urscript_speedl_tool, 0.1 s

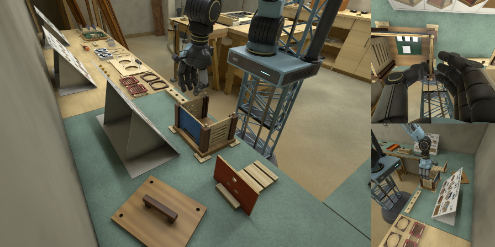R 39 367 699, -6 100 7, -54 -9 83, 16, tips 0 -21 176, 30 19 178, 0 19 178, -30 19 178. Base. Camera 554, 2 62 79, 100 -2 0

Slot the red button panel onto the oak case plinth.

speedl(in_tool([0.028, -0.086, -0.003, 0.00, 0.02, -0.26]), a=5)
rq_move(227)
set_thumb([0.000, 0.000, 0.000])
set_index([0.000, 0.000, 0.000])
set_middle([0.000, 0.000, 0.000])
set_ring([0.000, 0.000, 0.000])
set_base([0.000, 0.000, 0.00])
